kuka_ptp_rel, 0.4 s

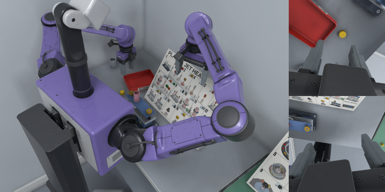R joints 140 49 76 107 -5 -130 95, 400 -181 384, 0 0 -100, 19 -98 0, 94. L joints 117 60 66 119 -47 -101 4, 435 223 167, 0 -1 -100, -99 -12 0, 52. Torso joints 824. Base. Camera -257 -594 1014, 51 51 -70, 71 -71 0

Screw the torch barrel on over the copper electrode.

L: PTP_REL {A1 -0.33, A2 5.13, A3 -3.91, A4 -6.99, A5 -3.00, A6 1.20, A7 3.37}
